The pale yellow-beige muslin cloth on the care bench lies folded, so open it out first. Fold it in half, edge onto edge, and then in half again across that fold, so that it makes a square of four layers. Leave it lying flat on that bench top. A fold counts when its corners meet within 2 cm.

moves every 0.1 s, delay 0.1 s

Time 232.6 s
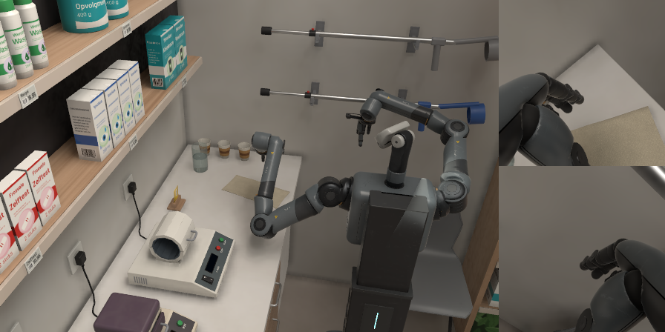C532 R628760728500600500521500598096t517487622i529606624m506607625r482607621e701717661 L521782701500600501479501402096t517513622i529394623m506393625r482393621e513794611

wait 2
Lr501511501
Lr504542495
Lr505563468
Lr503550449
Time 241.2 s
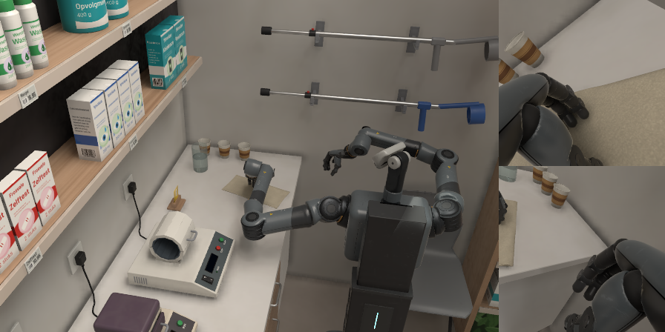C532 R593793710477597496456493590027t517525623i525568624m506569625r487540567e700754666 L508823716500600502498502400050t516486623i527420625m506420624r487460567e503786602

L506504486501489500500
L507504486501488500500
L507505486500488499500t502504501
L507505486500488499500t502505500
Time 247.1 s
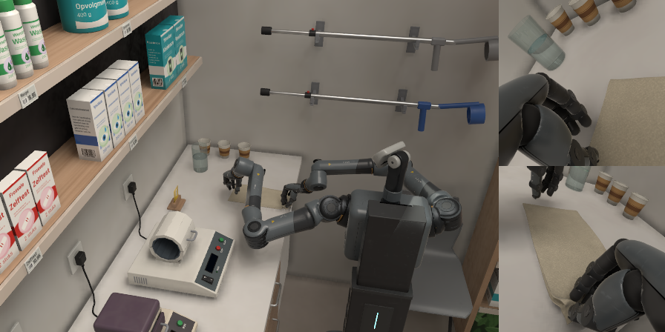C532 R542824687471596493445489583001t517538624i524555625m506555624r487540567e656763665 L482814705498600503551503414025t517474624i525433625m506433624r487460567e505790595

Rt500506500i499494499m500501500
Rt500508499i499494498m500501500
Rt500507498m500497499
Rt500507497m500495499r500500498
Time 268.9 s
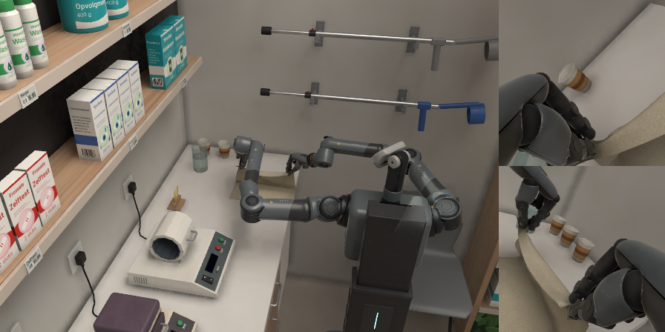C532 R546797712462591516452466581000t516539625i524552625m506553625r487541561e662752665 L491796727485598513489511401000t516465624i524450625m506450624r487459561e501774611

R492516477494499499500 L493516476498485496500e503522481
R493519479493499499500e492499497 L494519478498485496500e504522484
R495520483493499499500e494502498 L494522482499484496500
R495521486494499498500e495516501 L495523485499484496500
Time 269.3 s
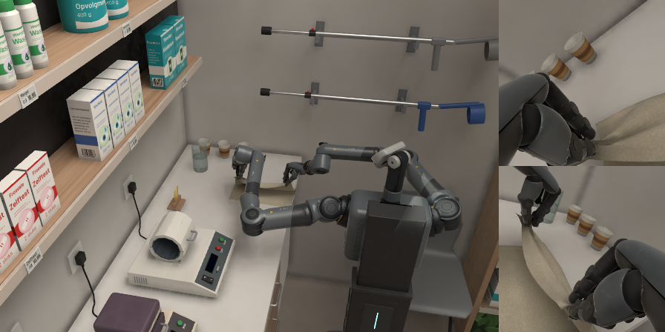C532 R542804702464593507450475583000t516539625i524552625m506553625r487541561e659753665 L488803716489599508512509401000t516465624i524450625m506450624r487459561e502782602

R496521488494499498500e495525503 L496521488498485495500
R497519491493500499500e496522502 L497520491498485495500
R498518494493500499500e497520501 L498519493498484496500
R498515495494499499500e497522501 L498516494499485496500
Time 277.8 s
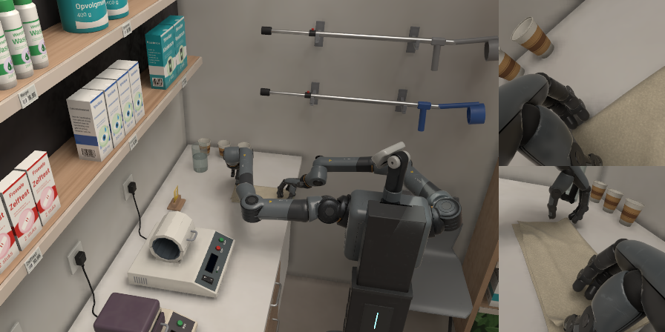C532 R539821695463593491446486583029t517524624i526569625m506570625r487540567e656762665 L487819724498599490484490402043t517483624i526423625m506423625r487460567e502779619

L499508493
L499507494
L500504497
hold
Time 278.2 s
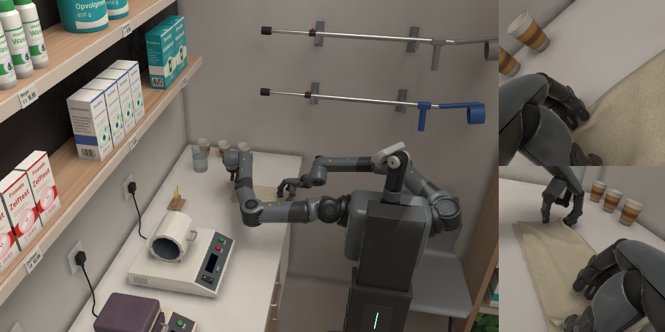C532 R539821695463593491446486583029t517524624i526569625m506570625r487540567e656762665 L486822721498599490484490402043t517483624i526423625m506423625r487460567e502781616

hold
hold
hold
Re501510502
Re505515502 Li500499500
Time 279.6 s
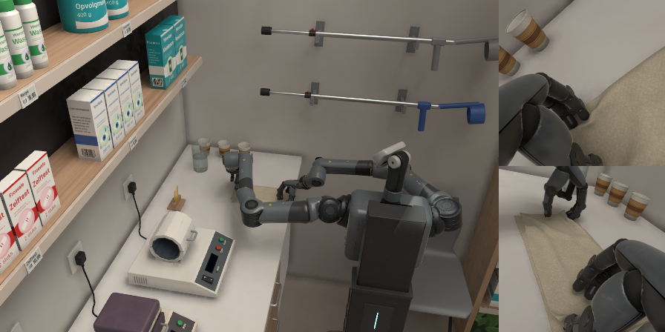C532 R539824694466593488444490582029t517524624i526569625m506570625r487540567e655768665 L486823720498600490484490402044t517483624i526423624m506423624r487460567e502781616

Rt498494500
Rt496478500
Rt495472500
Rt494468498
Rt494470495 Li500500499
Rt494471491 Lm500499500
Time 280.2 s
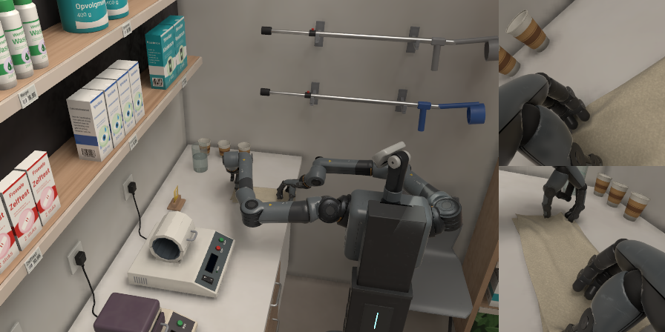C532 R539823695466593488444490583049t515504625i526569625m506570625r487540567e655767665 L486822721498600491484490402043t517483624i526423625m506423625r487460567e502781616

Rt496481493
Rt499500500 Li500498500
Rt501510503
Rt501512504
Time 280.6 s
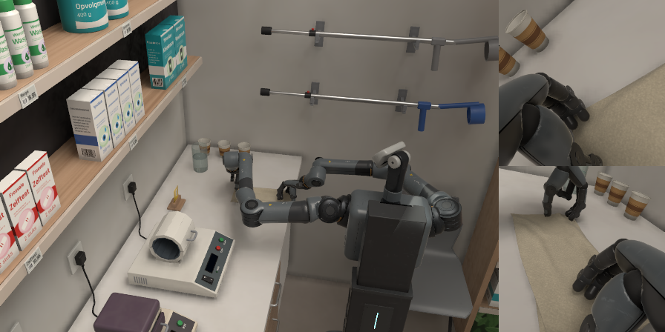C532 R539824695466593488444490582072t511482619i526569625m506570624r487540567e655768665 L486823721498600490484490402043t517483624i526424624m506423624r487460567e502781616

Rt501509503
hold
Li500499501
hold
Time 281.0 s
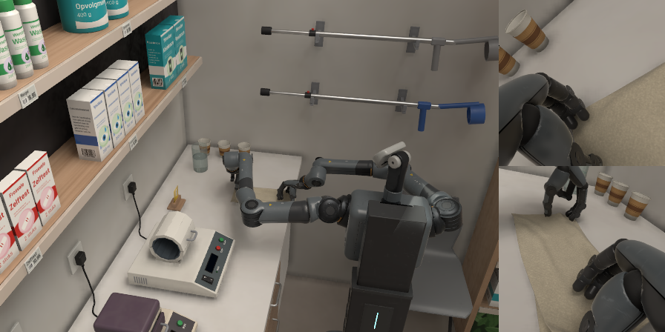C532 R539824694467594488444490582065t511489622i526569625m506570625r487540567e656768665 L486823720498600490484490402043t517483624i526423624m506423624r487460567e502781616

Lm500498501
Li500498500
R499501501
R500493499e502490500
R502483497501500500500e502478500
R508478491502501498500e505463498
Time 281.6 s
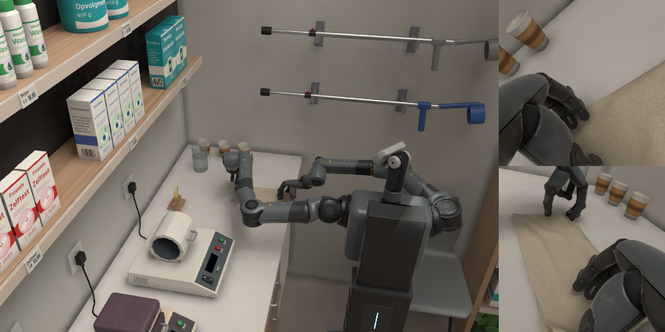C532 R539823694467594488444491582061t512492623i526569625m506570625r487540567e656766665 L486823720498600490484490402044t517483624i526423625m506423625r487460567e502781616

R513480486503502497500e507461497
R510488489502501497500
hold
hold
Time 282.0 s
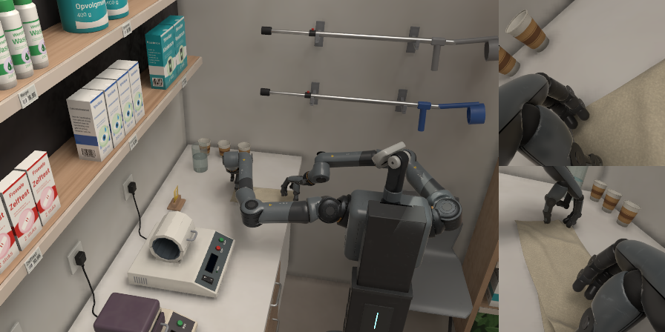C532 R544815690469595492445489583059t512495624i526569625m506570625r487540567e658753664 L486822720498600490484490402044t517483624i526422625m506422625r487460567e502781616

R500501501
R501500499t505501500i500498500m500497500
R506498494501501499500t505506500 Li500499500
R511497489502501498500t504510500
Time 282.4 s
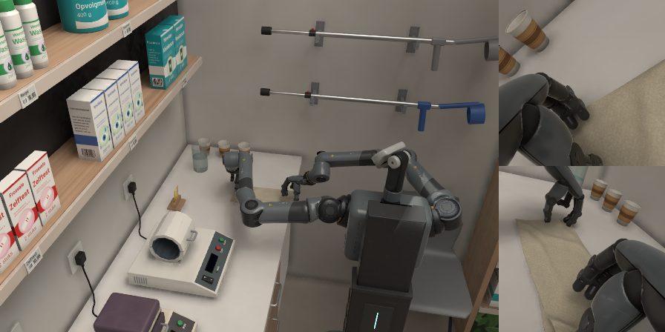C532 R544815689470595491445490583058t513495624i526569625m506569625r487540567e658753664 L486823721498600490484490402044t517483624i526422625m506423625r487460567e502781616

R508498492t501510500 Li500499500
R503499497500500499500t500510500 Li500500499
Rt500511500 Li500501500m500499500
Rt500512500
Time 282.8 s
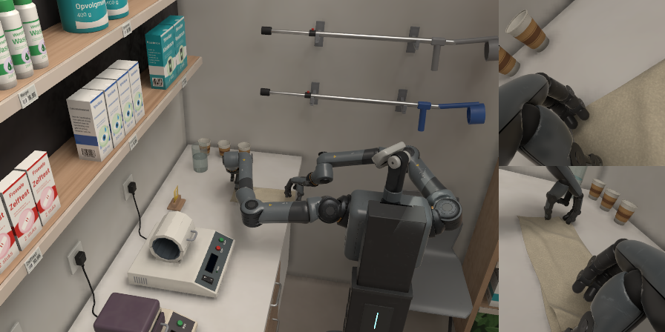C532 R547814686471596494445489583044t517507624i525567625m506567625r487540567e660749664 L486823720498600490484490402044t517483624i526422624m506423625r487460567e502781616

Rt500513500
Rt500503500i500499500
Rt501510498i500495498m500495498r500500499
R497501503500500501500t500505500i500500499m500500499r500500501 Lm500498501
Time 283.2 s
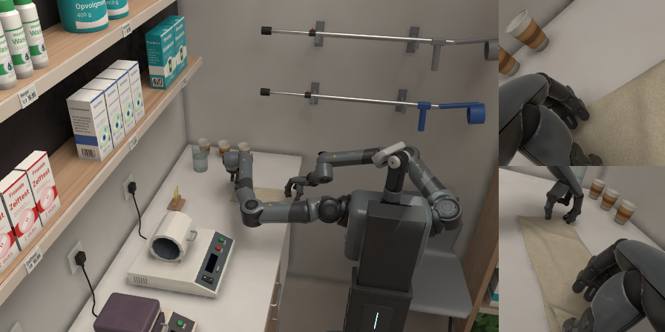C532 R547813686472596493445490583031t517520624i525567625m506567625r487540567e660749664 L486823721498600490484490402044t517483624i526423625m506423624r487460567e502781616

R492502509501500503500t500508498i500498499m500498499r500500499
R489504514501500505500t501515496i500495499m500495498r500500497
R487509516501499505500t500501500i500503501m500501501r500499500e495521503
R489512514501499504500t500505499i500500501m500499500r500500499e496527504
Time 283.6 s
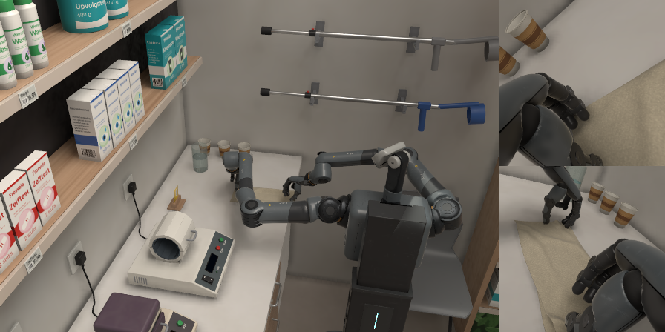C532 R544814690468595494446487583017t517530622i525563623m506563623r487540565e659751664 L486823721498600490484490402044t517483624i526423625m506423625r487460567e502781616

R493514509501500502500t499493502i500504501m500505502r500500502e497525503
R497511504e500518502
R499506501
R499502500t500498501
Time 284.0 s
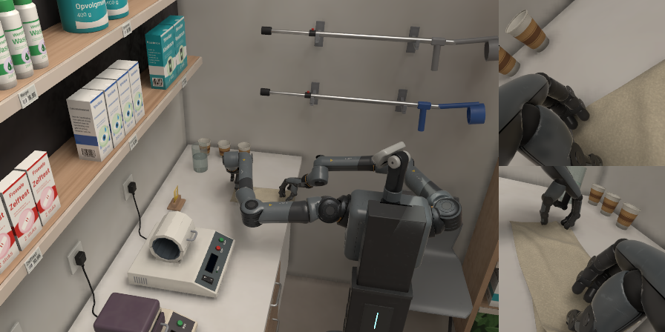C532 R541820694465594495446484582021t517529623i525566624m506566624r487540566e658762665 L486823721498600490484490402043t517483624i526423625m506423625r487460567e502781616

hold
hold
R501502499
R502505497e500496500
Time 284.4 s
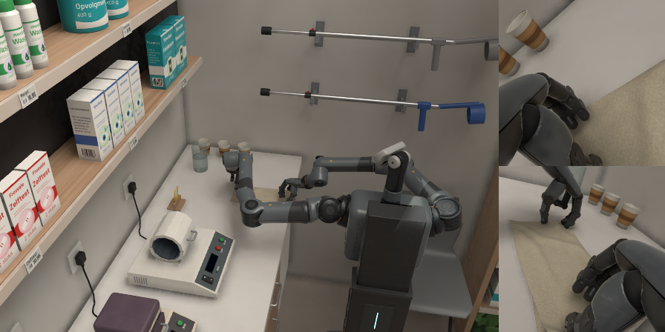C532 R541820694465593495446484582024t517526624i525567624m506567625r487540567e657762665 L486823721498600490484490402043t517483624i526423625m506423625r487460567e502781616

R502506497e499493499 Li500499500
R502506498e499491498
R502506498e501495499
R501505498
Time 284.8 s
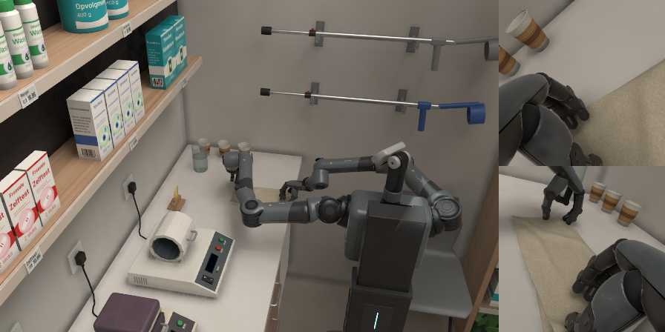C532 R542823692465593495446484582024t517527624i525567624m506567625r487540567e657760665 L486823721498600491484490402044t517483624i526423625m506423625r487460567e502781616

R501503499
hold
hold
hold
R500495500t499498500 L500494500
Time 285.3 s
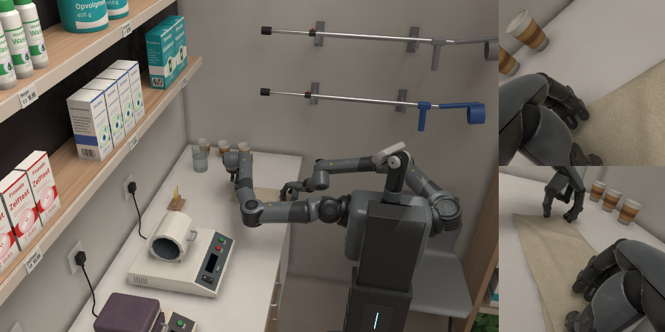C532 R542823692465593495446484582023t517528623i525567624m506567625r487540567e658759665 L486823721498600490484490402044t517483624i526423625m506423625r487460567e502781616

R501488499t499497500 L501486499500499499500
R505481498t500498500e506483499 L504478496503495499500
R509478495t501500500e508476498 L507475493506490500500i500501500m500501500
R514480492t500501500e513477499 L509478490506489500500m500501499
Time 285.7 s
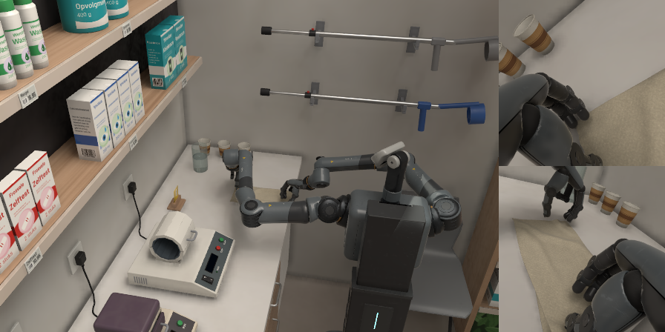C532 R543819692465593495446484582025t516526624i525567624m506567625r487540567e659756665 L487817720499600492487492401045t517483624i526422625m506421625r487460567e502782614

R517484491t500501500 L509485490505490499500
R516490493 L506494494503494500500
R513494494
R508497496
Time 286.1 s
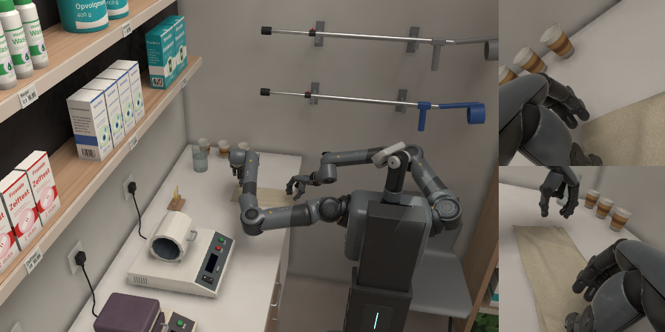C532 R549812688464593496446483582024t517526624i525567624m506567625r487540567e665747665 L490811716500600500501500400044t517483624i526423625m506422624r487460567e502785607

hold
R500500500
hold
R502500500 L500499500
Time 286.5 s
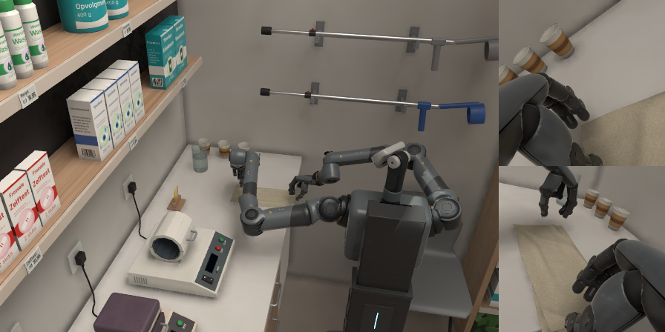C532 R551811687465593495446484582024t517526624i525567624m506567625r487540567e667746665 L490811717500600500501500400044t517483624i526423625m506422624r487460567e502785607

R510495501500500499500
R519490502501500498500
R527486503502499497500
R534485504502499495500
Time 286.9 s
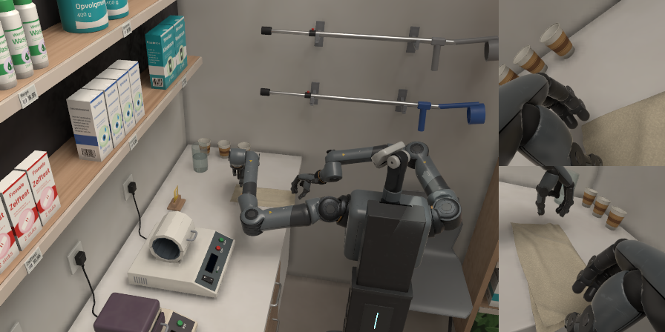C532 R555809688466594496446484582024t517526624i525567624m506567625r487540567e671744665 L490811717500600500501500400044t517483624i526423625m506422624r487460567e502785607

R539486506502499495500
R541487507502499495500
R538490508502499495500
R533493507502499495500
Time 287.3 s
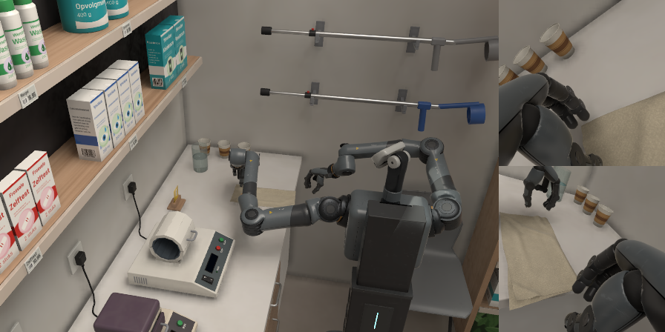C532 R572803690472596499443485581024t517526624i525567624m506567625r487540567e685739664 L490811717500600500501500400044t517483624i526423625m506422624r487460567e502785607

R526496505501499496500
R519497504501499497500
R511498503
hold
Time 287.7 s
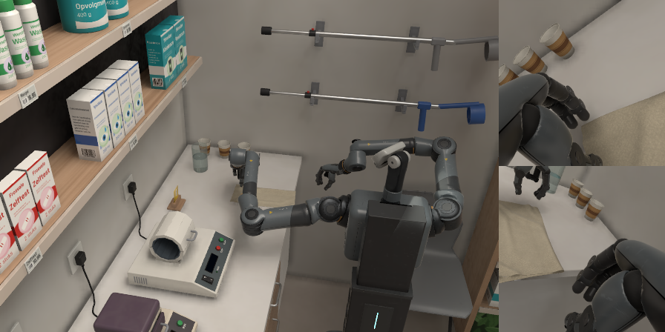C532 R584801693477597501442486580024t517526624i525567624m506567625r487540567e695737662 L490810717500600500501500400044t517483624i526423625m506422624r487460567e502785607

hold
hold
R500499500
R500497500 L501501500
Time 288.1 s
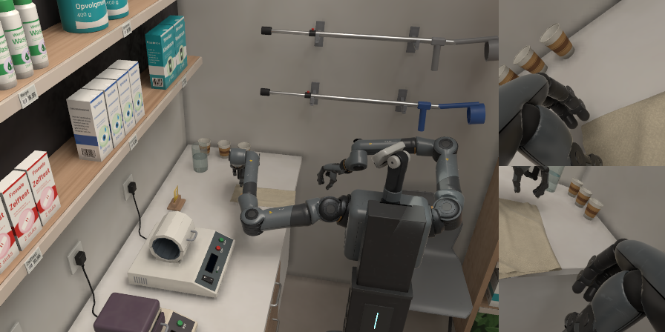C532 R585801693478598501441486580024t517526624i525567624m506567625r487540567e696737662 L490811717500600500501500400044t517483624i526423625m506422624r487460567e502785607

R500494500e499492499 Le500496498
R500491499e499488500 Le501492497
R500489499e500488500 L499500499e501490497
R500487499e500487500 L500501499e501490497
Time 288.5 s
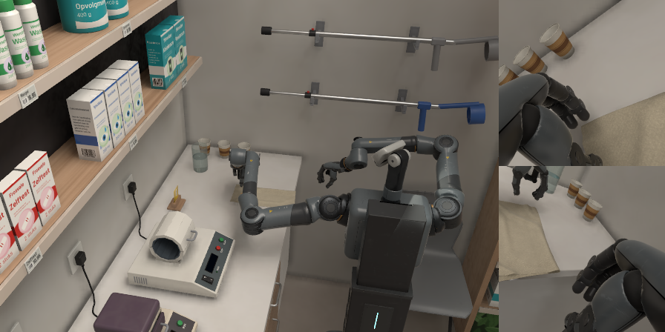C532 R585798693478598501441486580024t517526624i525567624m506567625r487540567e696735662 L490811717500600500501500400044t517483624i526423625m506422624r487460567e502783606

R501484500e500484500 Le501489497
R500482500e500482500 Le501487497
R500482500e500482500 L500500500e501486497
R500480500e500481500 Le501486497
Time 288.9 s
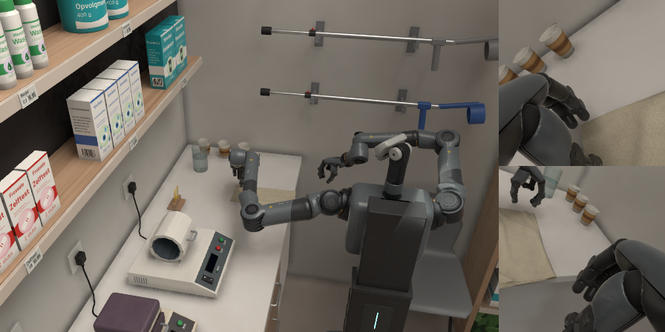C532 R585791693478598501441486580024t517526624i525567624m506567625r487540567e696728662 L490811717500600500501500400044t517483624i526423625m506422624r487460567e503778605

R500479500e500480500 Le501486497
R500479500e500480500 Le501486498
R501479500e500480500 Le501485498
R501479500e500480500 L500500499e501485498
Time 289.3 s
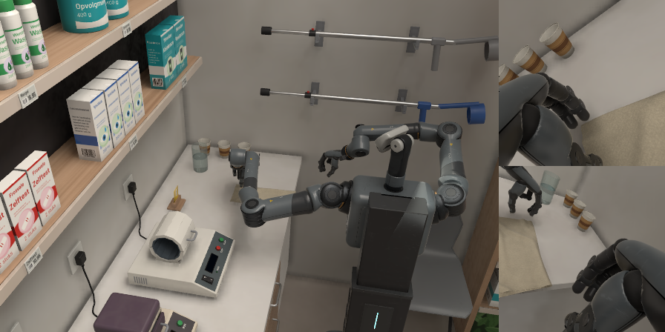C532 R585782693478598501441486580024t517526624i525567624m506567625r487540567e696719661 L490811717500600500501500400044t517483624i526423625m506422624r487460567e503771604

R500480500e500480500 Le501485498
R500482500e499481501 Le501486499
R500484500e499481501 Le501485500
R500486500e499484501 L500499500e501487500
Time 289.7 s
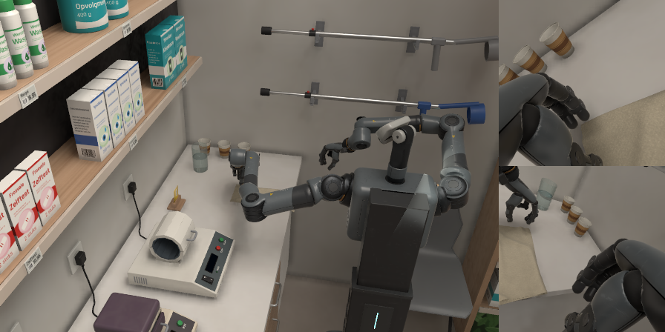C532 R585773693478598501441486580024t517526624i525567624m506567625r487540567e696710661 L490811716500600500501500400044t517483624i526423625m506422624r487460567e504765604

R500488499e500488500 Le501491500
R500491499e500491500 Le501494500
R501493500e500493500
R501496500
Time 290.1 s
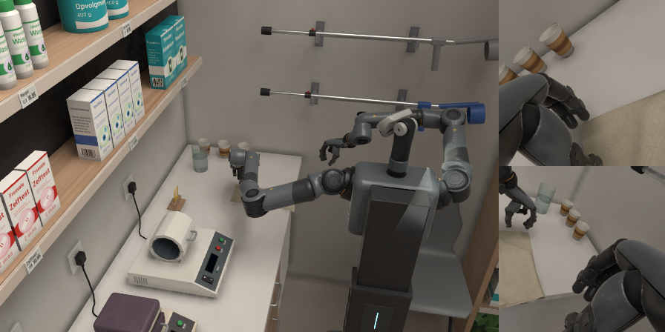C532 R585768693478598501441486580024t517526624i525567624m506567625r487540567e696705662 L490811717500600500501500400044t517483624i526423625m506422624r487460567e504760604

hold
hold
hold
L509499496501499500500
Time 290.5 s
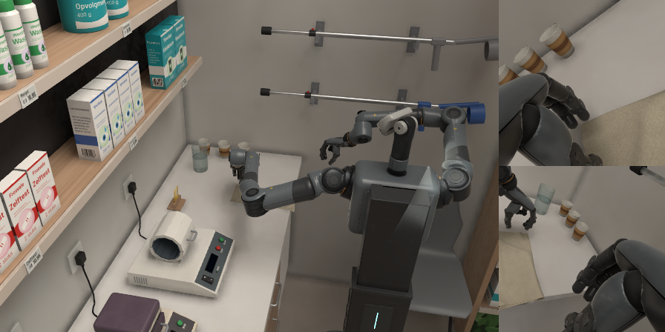C532 R585767693478598501441486580024t517526624i525567624m506567625r487540567e696704662 L490811717500600500501500400044t517483624i526423625m506422624r487460567e504760604

L519499492501498500500
L526499488501497500500
L530500487501497500500
L534502486501497500500
